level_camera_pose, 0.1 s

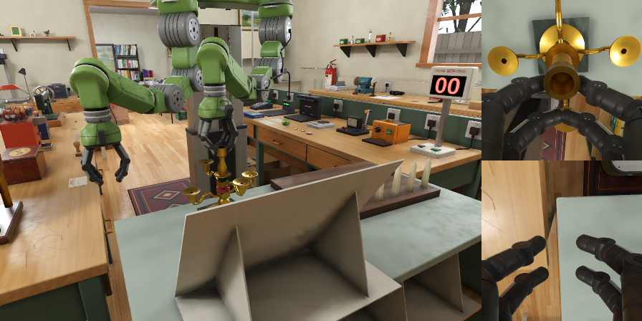R -357 291 722, 0 100 0, 89 0 45, 29, tips 18 -23 147, 18 22 147, -18 22 147, -18 -22 147. L -72 248 813, 0 100 0, -88 0 -48, 20, tips 19 18 145, 18 -19 146, -18 -4 141, -18 6 141. Base. Camera 1321, -1 33 94, 100 2 0
R411573430500600500589500545029t500500500i500500500m500500500r500500500 L482562453500600500412500452020t500500500i500500500m500500500r500500500 B500500500

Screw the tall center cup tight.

R411573430500600500589500545030t500500499 L482562453500600500413500452021t500501500i500499500m500499500r500501500
